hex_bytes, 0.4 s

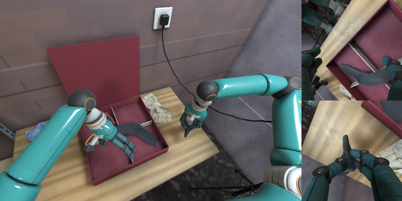R 224 583 363, -2 100 1, -88 -2 47, 0, tips 0 -8 146, 12 5 147, -12 5 148. L -81 540 224, 34 93 -15, -85 38 37, 120, tips 0 70 145, 12 -68 146, -12 -68 146. Base. Camera 1447, 6 75 65, 100 -8 0

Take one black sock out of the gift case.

9467F68F981B803736FFF8008008008008008008008008008008008008008008000C8800800800800800800800800800800800800
